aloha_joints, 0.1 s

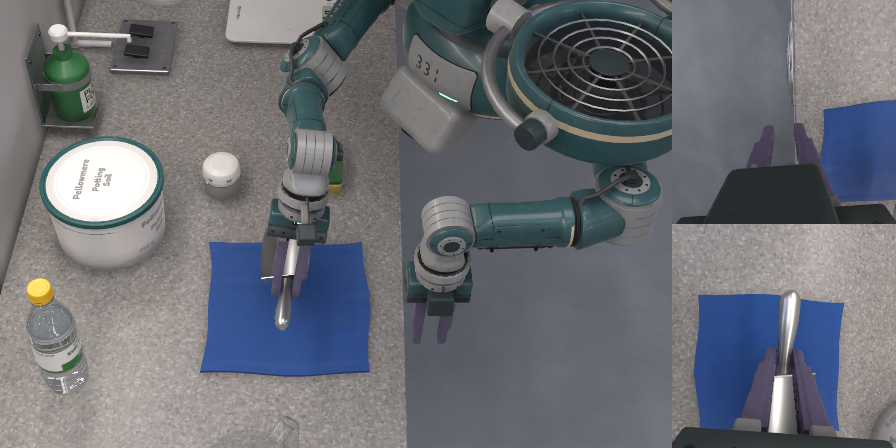R joints 71 -7 -57 56 -136 92 6, 462 30 97, 29 9 -95, 68 -72 14, 17. L joints 97 48 -96 88 -85 90 -92, 384 235 123, 0 0 -100, 74 -68 0, 22. Torso joints 620. Camera 1048 695 1278, -46 -45 -76, -72 69 3
[1.700, 0.832, -1.678, 1.537, -1.480, 1.562, -1.613, 0.28, 1.244, -0.124, -0.992, 0.971, -2.382, 1.598, 0.098, 0.21, 0.620]

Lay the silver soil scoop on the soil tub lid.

[1.699, 0.830, -1.678, 1.535, -1.480, 1.561, -1.614, 0.28, 1.287, -0.088, -0.977, 1.004, -2.361, 1.645, 0.082, 0.00, 0.620]
